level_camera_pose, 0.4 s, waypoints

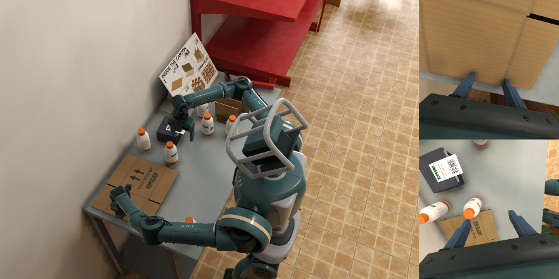R -139 1341 1108, 0 100 0, 92 0 -40, 83. L -387 1552 799, 0 100 1, 92 0 -40, 60. Base. Camera 2432, -1 78 63, 100 1 0
R465835527500600500592500460083 L403888450500600501592500460060 B500500500

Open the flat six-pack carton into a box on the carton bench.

L406889446499600500591501459061 B499500500
